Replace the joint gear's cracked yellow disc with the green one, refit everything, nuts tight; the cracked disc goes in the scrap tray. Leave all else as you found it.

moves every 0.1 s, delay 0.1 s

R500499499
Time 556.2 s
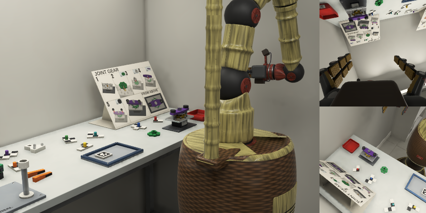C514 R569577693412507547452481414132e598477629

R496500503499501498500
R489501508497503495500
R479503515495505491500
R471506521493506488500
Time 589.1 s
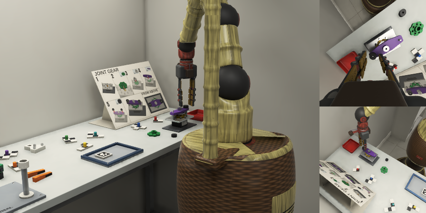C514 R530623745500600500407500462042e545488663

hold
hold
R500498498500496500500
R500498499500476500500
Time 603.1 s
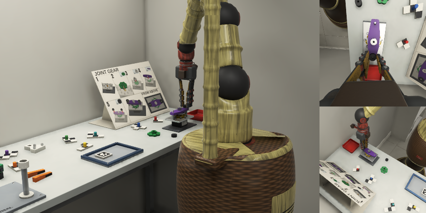C514 R529623745500600499406500533024e545490662

R501498499501466500500
R501497499501487500500
R500498499
hold
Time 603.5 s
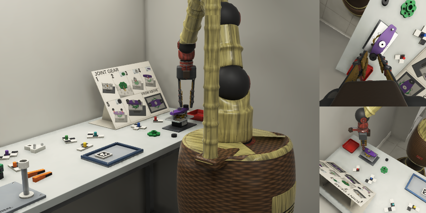C514 R530623745500600500400500503034e545490662

hold
hold
R500498498500523500500
R500498498500547500500
R500498499500556501500
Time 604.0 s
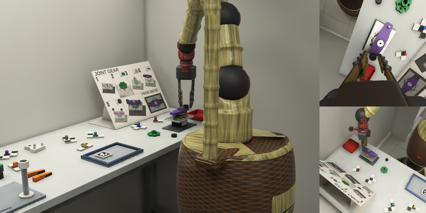C514 R530623745500600500407500536034e545490662

R500498499500557501500
R500498499499557500500
R500498498499557500500
R500498499500557500500
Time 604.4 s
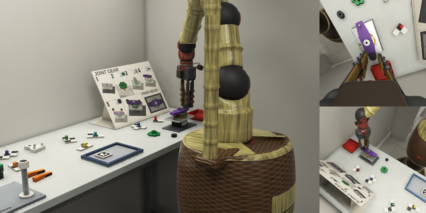C514 R530623745500600500454500589034e545490662

R501498498500557500500
R500498498500557500500
R500498498500557500500
R500498499500556500500
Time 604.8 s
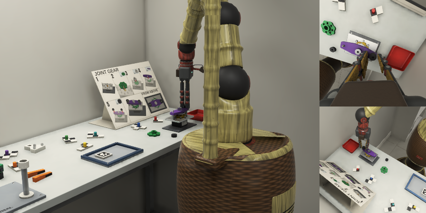C514 R530623744500600500545500589034e545490661

R500498499499556500500
R500499499499557500500
R500499499500557500500
R500498498500557500500
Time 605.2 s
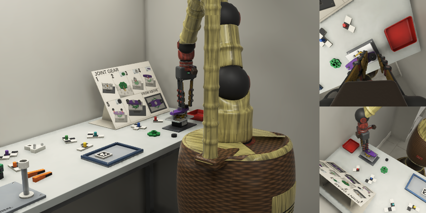C514 R530623745500600500593500537034e545490662

R500497498500557501500
R500498498500557500500
R501498498500557500500
R500498499500557500500
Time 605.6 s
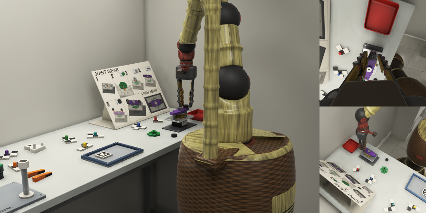C514 R530623744500600500584500446034e545490662

R500498499500557500500
R500498499500557500500
R500498498500557500480
R500498498500557501500
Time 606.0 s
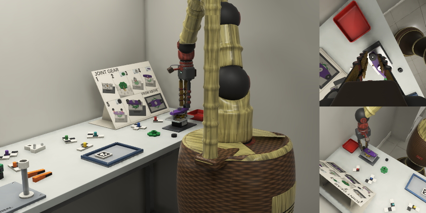C514 R530623745500600500516500401034e545490662

R500498498500553501500
R501498499500533500500
R500498499500508500500
R500498498500479500500
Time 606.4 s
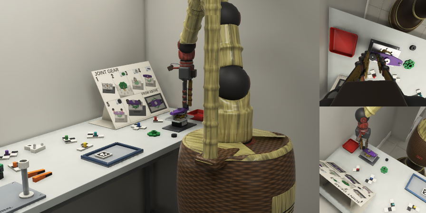C514 R530623745500600500469500405025e545490662

R500498498501456500500
R500498499501445500500
R500498499501443500500
R500498499501443500500
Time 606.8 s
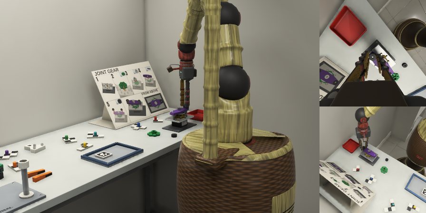C514 R530623745500600500539500408024e545490662

R500498499501443500500
R500498498501443500500
R500498498501443500500
R500498498501443500500
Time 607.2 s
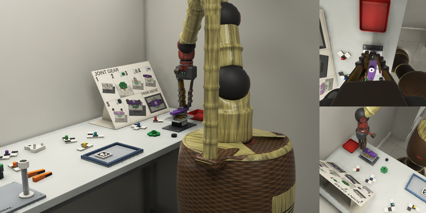C514 R530623745500600500594500467024e545490662

R500498498501443500500
R500498498501443500500
R500498498501443500500
R500498498500443500500
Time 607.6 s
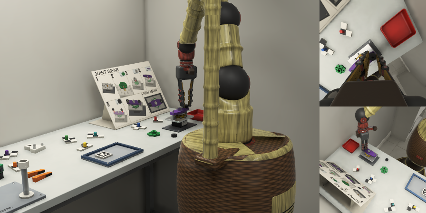C514 R530623745500600500588500548024e545490661

R500498498500443500500
R500498498501443500500
R500498498501443500500
R500498498501443500500
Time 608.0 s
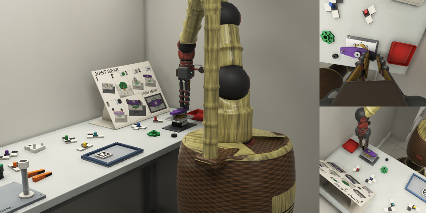C514 R530623745500600500523500597024e545490661

R500498498501443499500
R500498498501443500500
R501498498501443500500
R501498498501443500500
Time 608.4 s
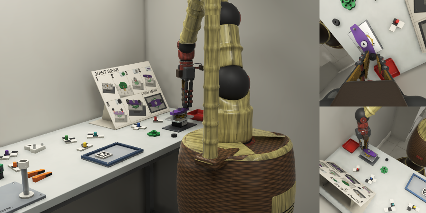C514 R530622745500600500443500582024e545490661

R500499498500443500500
R500499499500443499500
R501498499500447500500
R500496498501466500500
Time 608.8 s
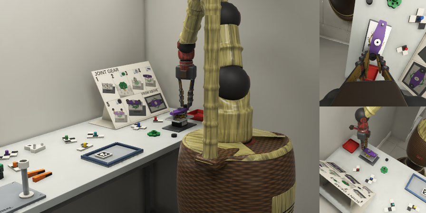C514 R530622745500600500401500515024e545490662

R500495498
R500495499
R500497499
hold
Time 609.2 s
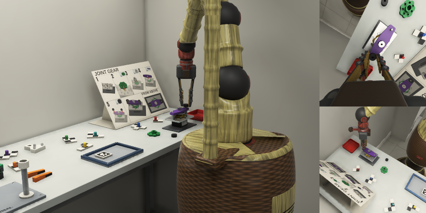C514 R530622745500600500400500504024e545489661

hold
R499491500500502500500
R497484503500506500500
R491482513500517500500
R484487522499529500500
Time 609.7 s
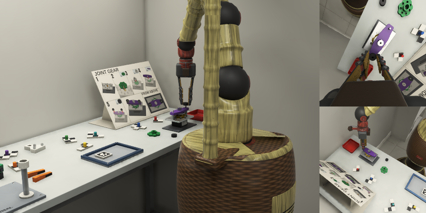C514 R529618746500600500401500511024e544489661

R480494529499539500500
R479498531500545500500
R481504528501548500500
R483510524501548501500
